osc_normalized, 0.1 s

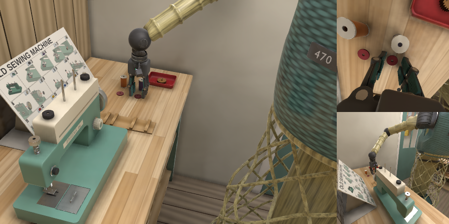R 209 -725 30, 0 0 -100, -77 64 0, 42. Base. Camera 634 264 694, -41 -70 -58, -89 45 9

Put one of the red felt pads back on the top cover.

[0.005, -0.004, -0.017, 0.000, 0.000, 0.000, 0.25, 0.000, 0.000, 0.000]
